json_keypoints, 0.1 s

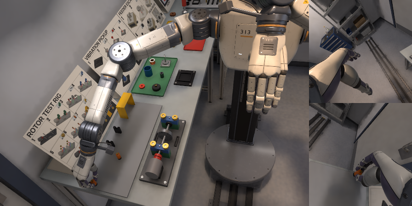R 673 -546 58, 1 0 -100, 97 -26 1, 8, tips 15 35 124, 24 58 126, 6 58 126, -10 40 60, -21 40 54. L 509 -7 487, 0 0 -100, -100 0 0, 96, tips 15 12 123, 21 -106 124, 4 -106 125, -13 -107 122, -28 -104 102. Base. Camera 978 -37 948, -61 -32 -73, -30 94 -16
{"right": {"points": [671.8, -546.2, 178.4, 659.0, -542.4, 58.3, 686.3, -549.6, 58.5], "thumb": [14.9, 35.0, 124.2], "index": [23.6, 58.1, 125.5], "middle": [6.2, 58.4, 125.6], "ring": [-9.6, 40.5, 59.9], "little": [-21.1, 39.7, 54.4]}, "left": {"points": [508.7, -7.1, 606.5, 450.6, -7.1, 486.6, 566.6, -7.1, 486.5], "thumb": [15.0, 12.0, 123.1], "index": [21.1, -105.7, 124.2], "middle": [4.0, -106.2, 125.3], "ring": [-12.6, -106.9, 121.5], "little": [-28.2, -104.4, 102.2]}, "base": [0.0, 0.0, 0.000]}

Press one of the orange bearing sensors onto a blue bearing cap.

{"right": {"points": [639.5, -510.3, 195.4, 630.6, -507.9, 75.4, 650.1, -512.2, 75.5], "thumb": [16.7, 53.4, 117.4], "index": [22.3, 48.3, 121.6], "middle": [5.5, 49.4, 121.3], "ring": [-9.6, 41.5, 56.9], "little": [-21.1, 40.7, 52.4]}, "left": {"points": [507.8, -6.9, 606.9, 449.7, -6.9, 486.9, 565.7, -6.9, 486.9]}, "base": [0.1, 0.0, 0.000]}
